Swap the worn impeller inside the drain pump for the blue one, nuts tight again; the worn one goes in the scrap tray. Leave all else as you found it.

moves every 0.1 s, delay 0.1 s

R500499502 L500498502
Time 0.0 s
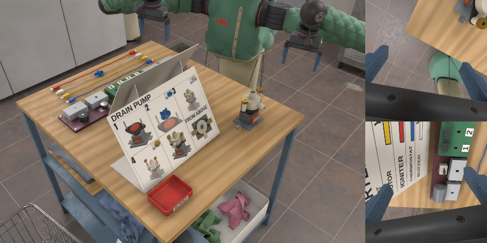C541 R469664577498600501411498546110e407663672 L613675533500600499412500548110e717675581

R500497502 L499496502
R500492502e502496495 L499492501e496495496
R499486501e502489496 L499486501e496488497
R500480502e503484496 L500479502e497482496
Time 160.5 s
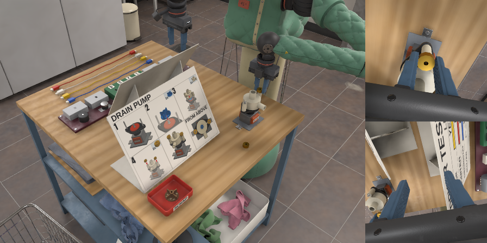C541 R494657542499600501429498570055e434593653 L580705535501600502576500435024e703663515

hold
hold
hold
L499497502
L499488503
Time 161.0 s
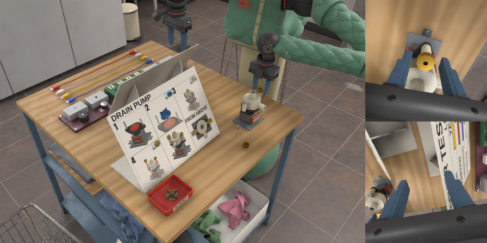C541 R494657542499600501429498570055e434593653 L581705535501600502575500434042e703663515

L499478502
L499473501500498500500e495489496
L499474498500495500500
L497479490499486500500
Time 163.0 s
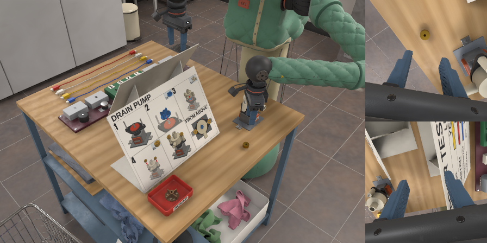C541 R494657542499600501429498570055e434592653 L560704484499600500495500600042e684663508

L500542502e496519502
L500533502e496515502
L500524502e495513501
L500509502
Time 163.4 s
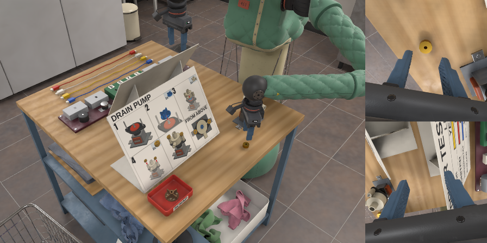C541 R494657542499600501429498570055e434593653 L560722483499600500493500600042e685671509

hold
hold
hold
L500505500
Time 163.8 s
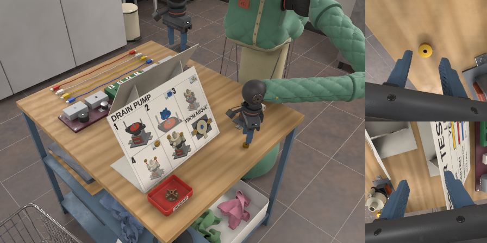C541 R494657542499600501429498570055e434592653 L560725484499600500493500600042e685671510

L501513499
L501518500
L500517500
L500515501
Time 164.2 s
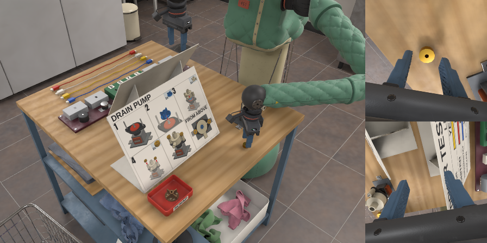C541 R494657542499600501429498570055e434592653 L560731483499600500493500600042e685673510

L500512502
L500506502
hold
hold
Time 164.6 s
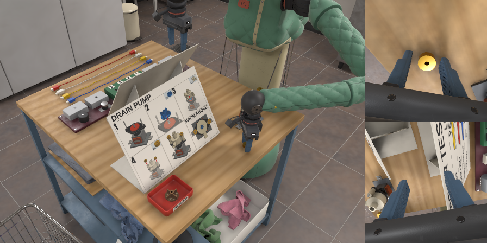C541 R494657542499600501429498570055e434592653 L560736483499600500493500600042e685676511

L500498501500500500477
hold
hold
hold
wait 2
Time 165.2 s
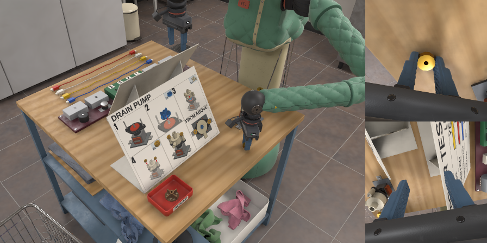C541 R494657542499600501429498570055e434592653 L560736483499600500493500600025e685676511

L500496502500500500493
L500488502
L500477502500500500504
L500463502
L500452502e494484495
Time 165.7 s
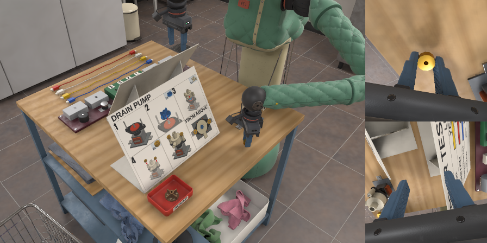C541 R494657542499600501429498570055e434592653 L560728483498600500493500600025e686673510

L499444502e493480494
L499441501e492480494
L500447502500496500500e490484494
L500454505500490500500
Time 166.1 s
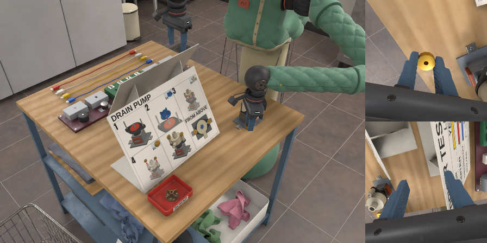C541 R494657542499600501429498570055e434592653 L560707483498600500492500600025e685666509

L501467512500477500500
L501474517500464500500
L500483522500455500500
L499490524500452500500e494501499
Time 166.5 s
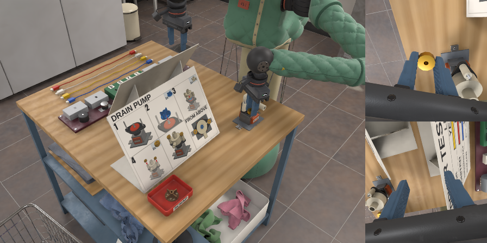C541 R494657542499600501429498570055e435593653 L561694489498600499446500584025e685662508

L499496525501452500500e495502499
L499497525501450500500e495503499
L499499525500450500500e494506499
L500497525500450500500e495505499
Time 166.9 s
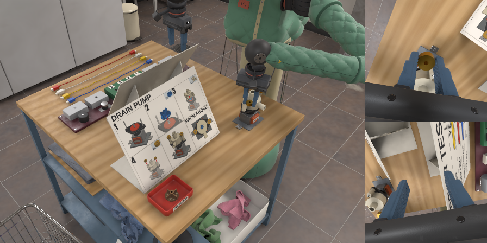C541 R494657542499600501429498570055e434593653 L561693497499600499407500538025e685662508

L500498525500449500500e495505499
L500497525500449500500e494505499
L499497524500452500500e493505499
L499500524501455500500e494506499
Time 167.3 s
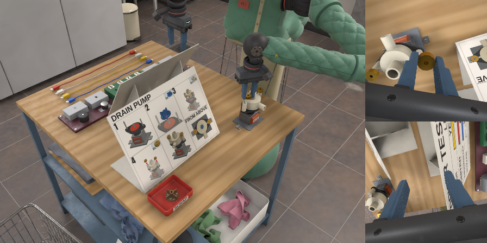C541 R494657542499600501429498570055e434593653 L562693508501600498409500458025e685663508

L499504520501463500500
L500509515500472500500
L500514509500484500500
L499515504
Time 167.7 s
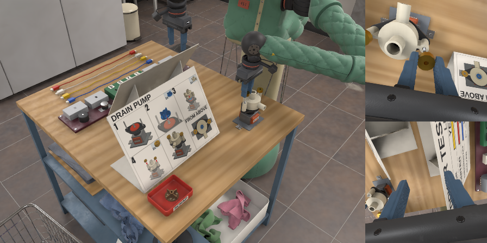C541 R494657542499600501429498570055e434593653 L562697514501600499434500425025e685665509

L499512502
hold
hold
hold
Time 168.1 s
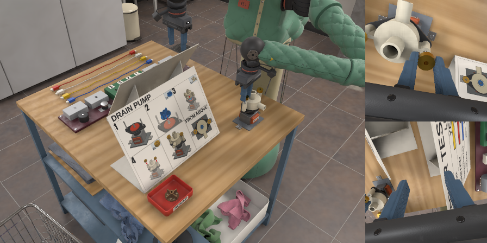C541 R494657542499600501429498570055e434593653 L562700514501600500435500424025e685667509

hold
L500499501
L500500502500499500500
L500501502
L500502502
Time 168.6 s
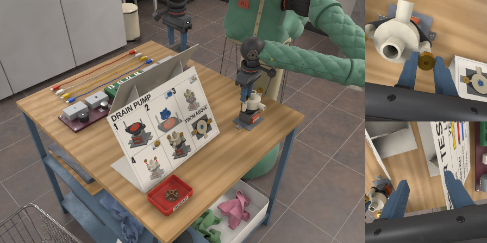C541 R494657542499600501429498570055e434593653 L562701515501600500435501424025e685667509

L500503501
L500503501
L500503502
L500503502
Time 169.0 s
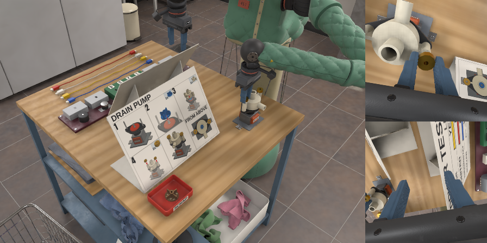C541 R494657542499600501429498570055e434593653 L562703515501600500435501424025e685668509

L500503501
L500503501
L500502501
hold
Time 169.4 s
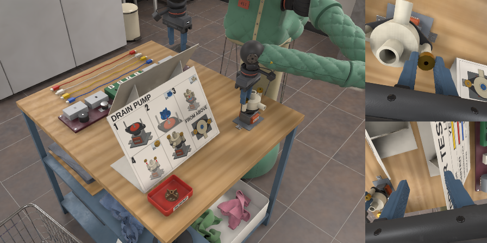C541 R494657542499600501429498570055e434593653 L562704515501600500435501424025e686669509

hold
L500501501499504500500
L500501501499523500500
L500501501500543500500e497498499
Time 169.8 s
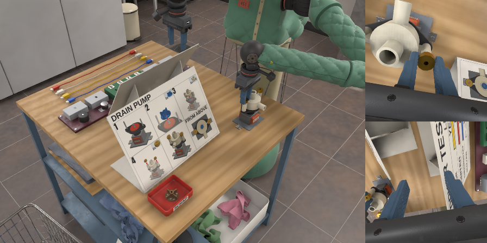C541 R494657542499600501429498570055e435593653 L562704515501600499431500428024e686669509

L500501501500554500500e497497499
L500501501499556500500e497498499
L500501501499557500500e497499498
L500501501500557500500e497500498
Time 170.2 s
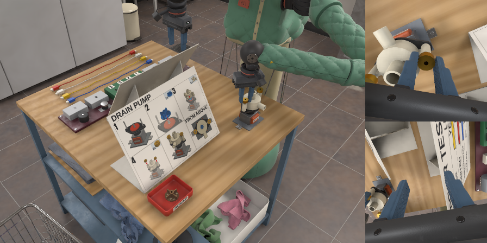C541 R494657542499600501429498570055e435593653 L561704514500600498400500506024e686666509

L500501501500556500500e496501499
L500501501500556500500e496499499
L500501501500557500500e496499499
L500501501500557500500e496500499
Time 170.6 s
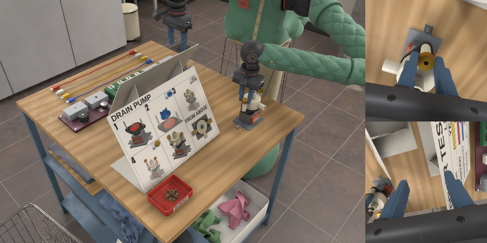C541 R494657542499600501429498570055e435593653 L561704514499600499428500570024e686665509

L500501501500556500500e496500499
L500501501500555500500e496500499
L500501501500556500500e496500499
L500501501500557500500e496500499
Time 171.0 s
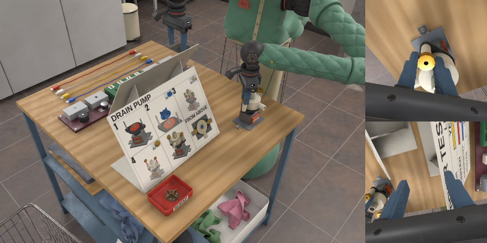C541 R494657542499600501429498570055e435593653 L560704515499600500502500600024e686664509

L500501501500556500500e496500499
L499501501500556500500e496500499
L499501501500556500500e496501499
L499501501500557500500e496500498
